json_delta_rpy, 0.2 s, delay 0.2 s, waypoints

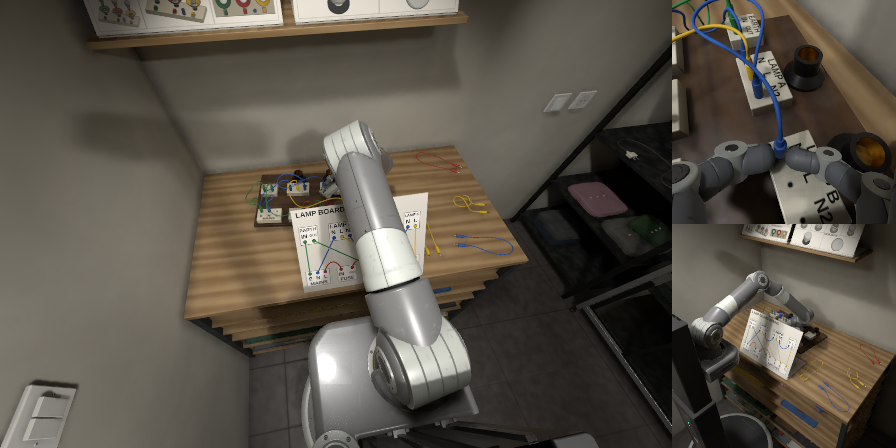R 776 67 57, 35 64 -68, 88 -48 0, 9, tips 0 -20 158, 30 117 164, 0 12 160, -30 125 157. Base. Head -9 55. Camera 11 145 877, 56 -9 -82, -16 -99 0

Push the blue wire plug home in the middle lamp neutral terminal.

{"arm": {"position": {"x": 1.8, "y": 4.5, "z": 18.1}, "rotation": {"roll": 4.3, "pitch": -2.6, "yaw": -0.1}, "grip": 0.08, "thumb": {"thumb_x": 0.0, "thumb_y": 1.0, "thumb_z": 0.0}, "index": {"index_x": 0.0, "index_y": 7.2, "index_z": -6.8}, "middle": {"middle_x": 0.0, "middle_y": 5.0, "middle_z": 0.0}, "ring": {"ring_x": 0.0, "ring_y": 1.4, "ring_z": -1.4}}, "head": {"pan": 0.4, "tilt": 0.0}}
